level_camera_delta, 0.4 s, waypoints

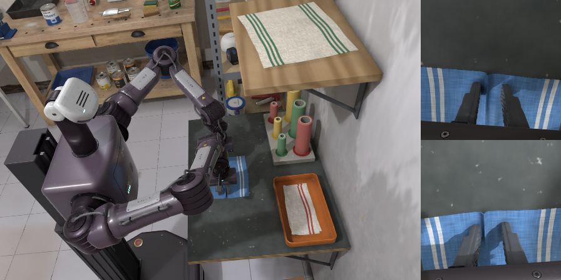R -76 1101 755, 0 100 0, -100 0 -2, 25. L -81 1101 918, 0 100 0, 100 0 2, 25. Base. Camera 1114, -9 72 68, 99 12 0

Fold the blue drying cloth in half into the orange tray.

R500503500500500500494 L500503500500500500495 B500500500
